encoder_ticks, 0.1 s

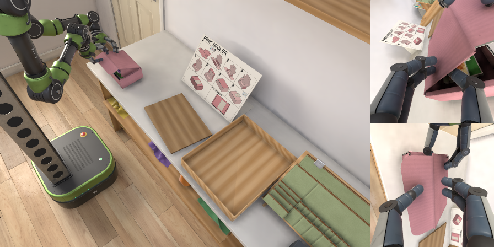R joints -40 -11 115 3 -98 32, 417 16 158, 68 18 -71, 72 5 69, 32, tips 0 -25 145, 12 25 146, -12 25 147. L joints 5 7 74 43 -99 -57, 510 55 121, 28 -93 -26, -64 2 -77, 5, tips 0 23 145, 12 0 139, -12 1 145. Torso joints 731. Base. Camera 9 -1153 1089, 40 45 -80, 77 -63 4
1589,1925,3360,2078,935,2411,32,0,-25,145,12,25,146,-12,25,147,2109,2125,2890,2537,927,1396,5,0,23,145,12,0,139,-12,1,145,731,0,0,2048

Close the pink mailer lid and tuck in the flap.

1581,1914,3337,2069,978,2415,40,0,-33,147,12,24,146,-12,25,147,2110,2127,2889,2540,918,1404,0,0,-2,135,12,0,139,-12,27,128,731,0,0,2048
